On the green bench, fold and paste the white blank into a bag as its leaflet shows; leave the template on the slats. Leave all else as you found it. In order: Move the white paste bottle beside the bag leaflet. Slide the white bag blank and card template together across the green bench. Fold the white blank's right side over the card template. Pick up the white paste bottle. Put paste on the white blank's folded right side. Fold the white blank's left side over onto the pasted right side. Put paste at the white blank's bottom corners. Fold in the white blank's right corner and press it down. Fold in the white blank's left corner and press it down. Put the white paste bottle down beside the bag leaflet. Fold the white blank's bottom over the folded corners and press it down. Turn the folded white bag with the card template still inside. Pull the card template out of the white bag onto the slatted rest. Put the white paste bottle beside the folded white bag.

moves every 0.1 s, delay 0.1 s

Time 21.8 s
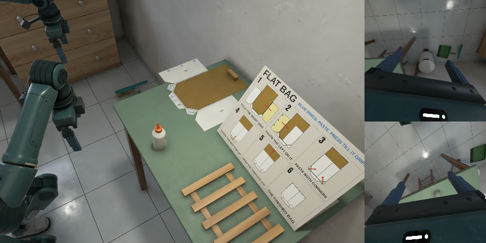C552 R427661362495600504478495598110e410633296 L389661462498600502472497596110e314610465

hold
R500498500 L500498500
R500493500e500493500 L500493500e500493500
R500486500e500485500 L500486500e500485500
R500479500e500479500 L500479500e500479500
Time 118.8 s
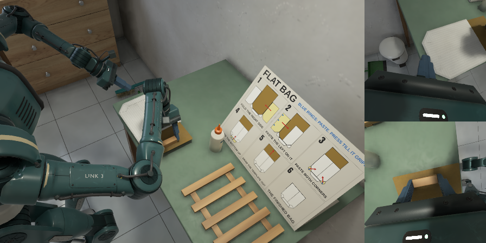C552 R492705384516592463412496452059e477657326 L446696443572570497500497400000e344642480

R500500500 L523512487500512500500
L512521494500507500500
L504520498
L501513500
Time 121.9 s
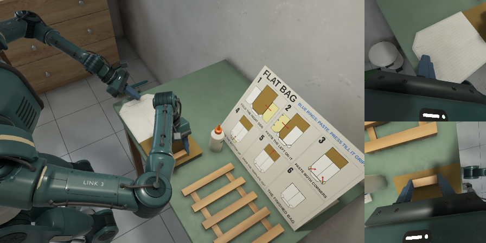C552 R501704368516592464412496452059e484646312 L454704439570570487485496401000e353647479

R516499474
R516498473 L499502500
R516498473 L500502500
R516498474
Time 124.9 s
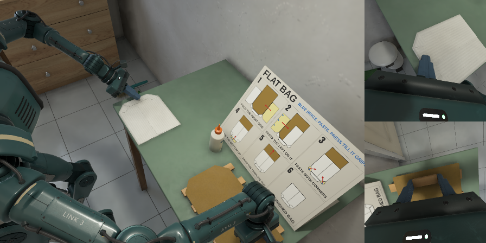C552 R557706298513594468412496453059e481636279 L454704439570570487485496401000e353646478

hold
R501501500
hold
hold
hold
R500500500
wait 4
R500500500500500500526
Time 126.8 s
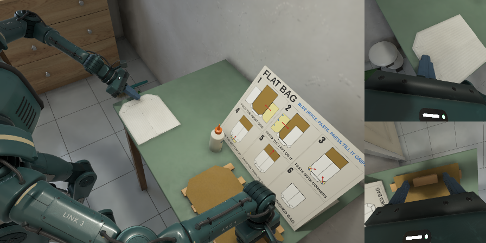C552 R557704299513594468412496453085e481636279 L454704439570570487485496401000e353646479

R497466506500497498500
R496469512499493495495
R491476520498488491500
R485483531497481486500
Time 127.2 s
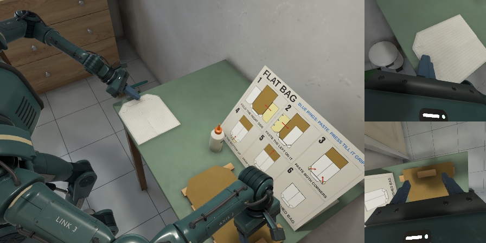C552 R555690303521592468416501446080e480631274 L454704439570570487485496401000e353646478

R480488541496474481500 L500500500
R477490550497470477500
R476490553497468476500
R476490554496468476500
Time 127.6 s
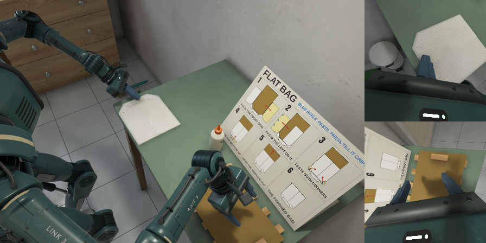C552 R547684321558579479445518418080e475630265 L454704439570570487485496401000e353646479

R476489555496468476500
R475489556496468476500e499506500
R473489556496468476500e501506503 L500499500
R470488556496468476500
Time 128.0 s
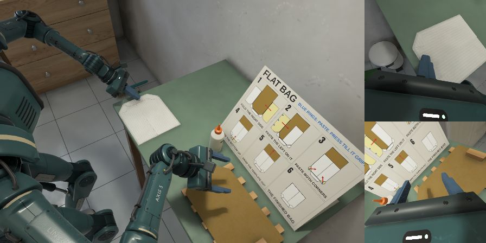C552 R536679346585553509496523403080e473632263 L454704439570570487485496401000e353646479

R468488557496467475500
R471491553497469477500 L500495500500500500540
R475498546497474480500 L499487499500500500540
R483511533498482486500 L501480499500500500540
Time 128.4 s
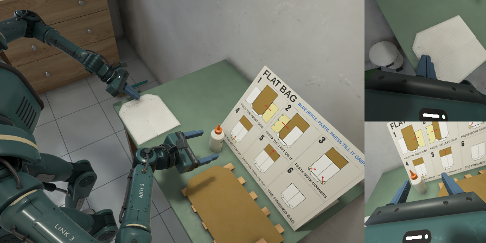C552 R523674369585525547546510412080e474637266 L454703439570570487485496401005e353646479

R493525518499490493500 L504477500500500500540
R501529508500496497500 L509475500500500500540
R503522503 L513472500500500500533
R503511501 L517470499
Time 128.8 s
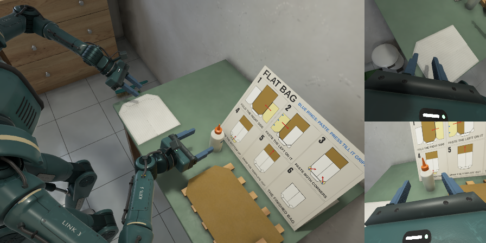C552 R520684377580517557558503418080e474644270 L456692439570570487485496401041e354642480

R502504500 L518468499
L515474499
hold
L501498500
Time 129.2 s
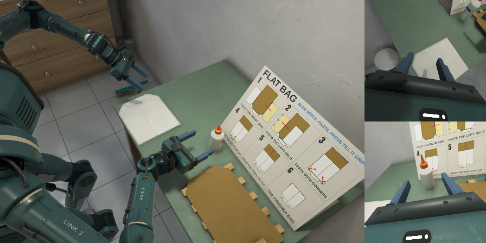C552 R520685377580517557558503418080e474645271 L463681439570570487485496401060e360638481

hold
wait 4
R501499500
hold
hold
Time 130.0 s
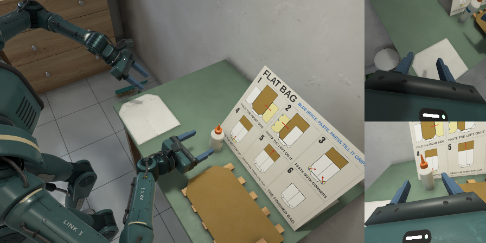C552 R521685377580517557558503418080e474645271 L463681439570570487485496401060e361638481

hold
R511510509
R522519519e508510524
R527521523
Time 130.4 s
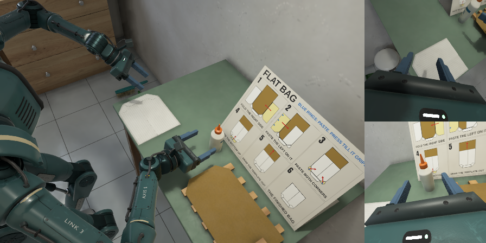C552 R524688380580517557558503418080e475646273 L462681438570570487485496401060e361638481

R527518522500500500486
R526515521 L500500500
R524511519
R519507514
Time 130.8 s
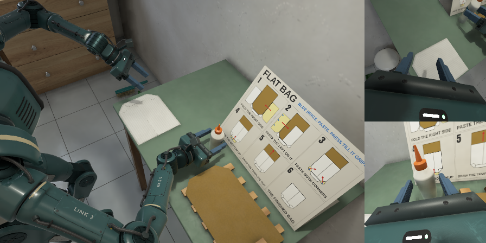C552 R535695389580517557558503418066e478651285 L463681439570570487485496401060e361638481

R513504509
R506502505
hold
R500500500
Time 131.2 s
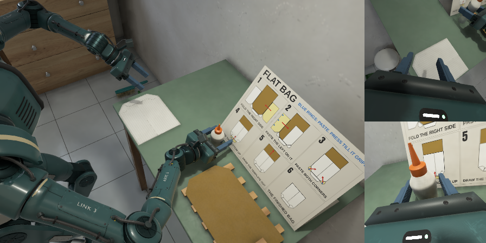C552 R540697392580517557558503418066e479653291 L463681439570570487485496401060e361638481

R500500499500500500460
R500500499500500500460
R500500500500500500460
R500500500500500500460
R500500500500500500460
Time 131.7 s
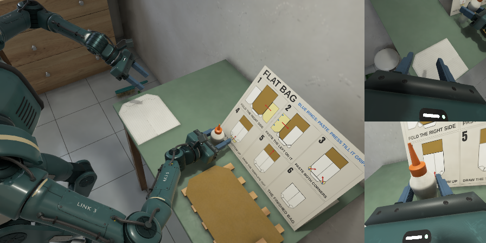C552 R540697392580517557558503418048e479653291 L463681439570570487485496401060e361638481

R500500500500500500490
R500500500500500500490
R500500500500500500490
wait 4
R500482500
R497464501500499500500
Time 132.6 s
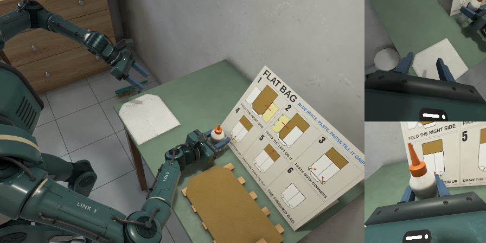C552 R540696392580517557558503418044e479653291 L463681439570570487485496401060e361638481

R486462501500496500500
R470475501500492500500
R453487501500487500500
R442495502500483500500e494492477
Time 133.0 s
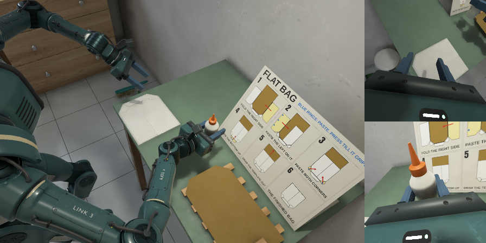C552 R528683393573517566566503425044e479645282 L463681439570570487485496401060e360638481

R435499501500481500500
R433499501500480500500
R434501501500481500500
R438503501500482500500
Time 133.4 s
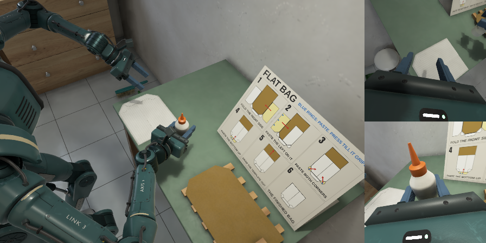C552 R499682393553517583584503446044e476644273 L463681439570570487485496401060e360638481

R452512501500486500500
R469521501500491500500
R485528502500495500500
R496529501e496515506
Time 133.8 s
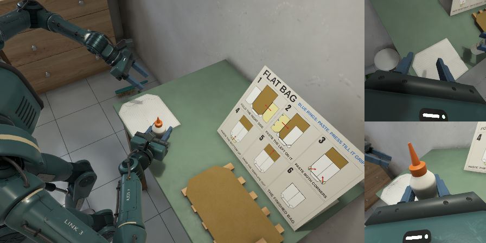C552 R485688394541517590591503458044e473647271 L463681439570570487485496401060e360638481

R500522500e498510505
R500513500
R500506500
hold
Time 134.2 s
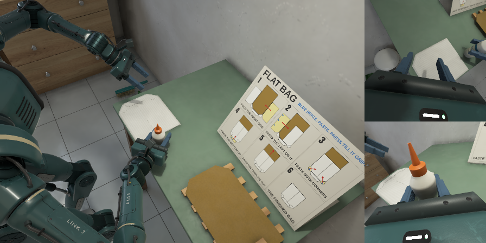C552 R484697394540517590591503459044e472652273 L463681439570570487485496401060e361638481

hold
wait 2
R500500500500500500531
hold
hold
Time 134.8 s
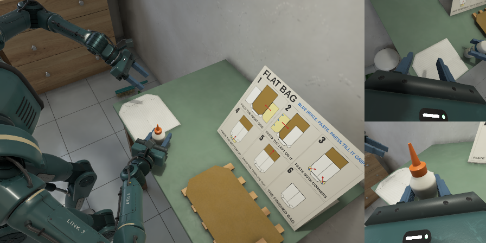C552 R484697394540517590591503459051e472652273 L463681439570570487485496401060e361638481

hold
hold
hold
R497498492
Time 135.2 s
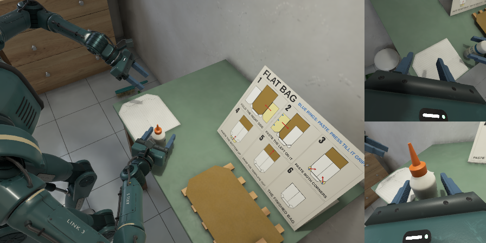C552 R484697394540517590591503459075e472652273 L463681439570570487485496401060e360638481

R491495477
R487492466
R485489463
R486484465
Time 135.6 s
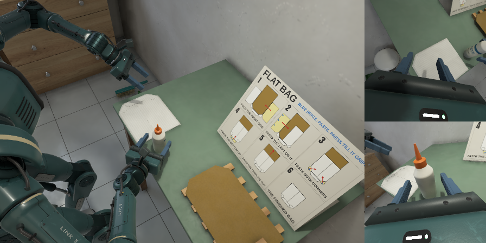C552 R480694384540517590591503459075e469649266 L463681439570570487485496401060e360638481

R488477469
R490469475
R492463480
R494458482
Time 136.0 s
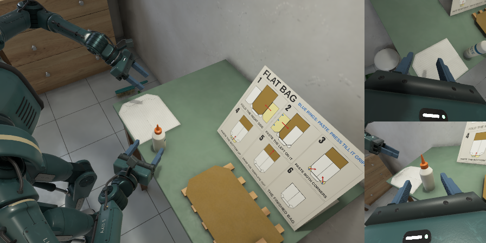C552 R475683371540517590591503459075e463637253 L463681439570570487485496401060e360638481

R495457483
R495466488
R497484495
R500496499
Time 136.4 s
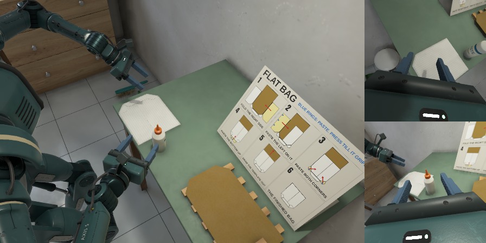C552 R473668365540518590591503459075e456623245 L462681439570570487485496401060e360638481

hold
hold
hold
hold
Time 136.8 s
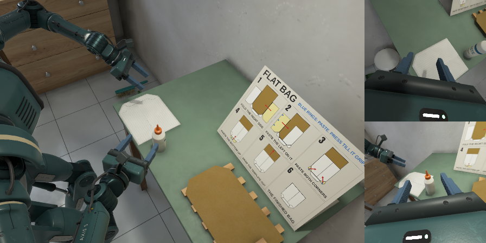C552 R473668365540517590591503459075e455623244 L463681439570570487485496401060e360638481

hold
hold
hold
hold
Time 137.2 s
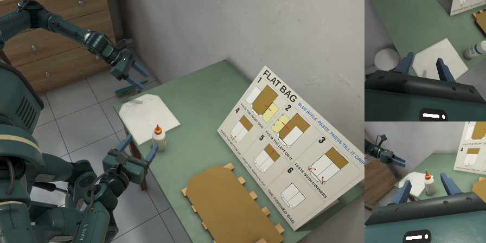C552 R473668365540517590591503459075e455623244 L463681439570570487485496401060e361638481

hold
hold
hold
hold
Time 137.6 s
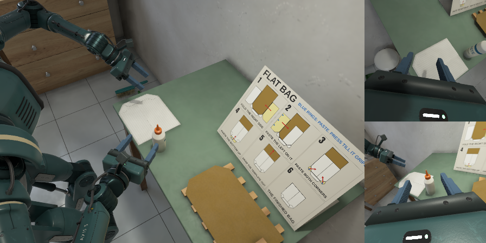C552 R473668365540517590591503459075e455623244 L463681439570570487485496401060e361638481

done
